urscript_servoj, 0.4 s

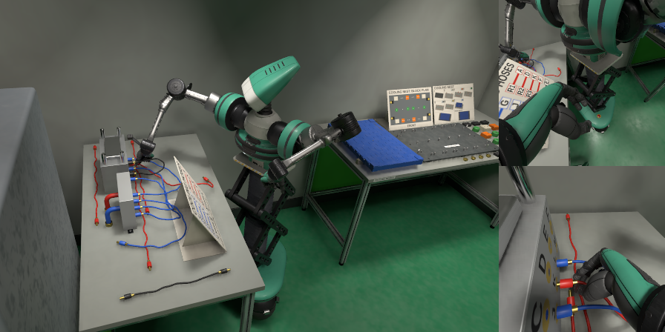R joints -49 119 11 98 -105 74 13, 380 -565 908, 35 -35 -87, -84 -53 -13, 4, tips 14 32 125, 24 50 125, 6 53 126, -10 40 63, -21 39 56. L joints -2 132 0 117 -20 88 94, 253 291 1143, -35 20 -92, 32 94 9, 29, tips 15 -25 124, 24 -69 125, 7 -68 125, -10 -40 66, -21 -39 60. Torso joints 321. Base. Camera 1330 956 2093, -65 -51 -56, -65 76 8
servoj([-0.8473, 2.0716, 0.1838, 1.7096, -1.8261, 1.2981, 0.2281]) # right
rq_move(243) # right
set_thumb([0.014, 0.032, 0.125]) # right
set_index([0.024, 0.050, 0.125]) # right
set_middle([0.006, 0.053, 0.126]) # right
set_ring([-0.010, 0.040, 0.063]) # right
set_little([-0.021, 0.039, 0.056]) # right
servoj([-0.0348, 2.3015, -0.0006, 2.0496, -0.3487, 1.5357, 1.6430]) # left
rq_move(179) # left
set_thumb([0.015, -0.025, 0.124]) # left
set_index([0.024, -0.069, 0.125]) # left
set_middle([0.007, -0.068, 0.125]) # left
set_ring([-0.010, -0.040, 0.066]) # left
set_little([-0.021, -0.039, 0.060]) # left
set_torso([0.321])
set_base([0.000, 0.000, 0.0000])

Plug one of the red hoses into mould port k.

servoj([-0.8877, 2.0940, 0.2115, 1.6615, -1.8012, 1.2840, 0.2055]) # right
rq_move(255) # right
set_thumb([0.016, 0.050, 0.119]) # right
set_index([0.022, 0.042, 0.123]) # right
set_middle([0.006, 0.044, 0.122]) # right
set_ring([-0.010, 0.040, 0.060]) # right
set_little([-0.021, 0.039, 0.053]) # right
servoj([-0.0444, 2.3046, 0.0077, 2.0455, -0.3459, 1.5346, 1.6444]) # left
rq_move(177) # left
set_middle([0.007, -0.069, 0.125]) # left
set_little([-0.021, -0.040, 0.059]) # left
set_base([0.000, 0.000, 0.0001])
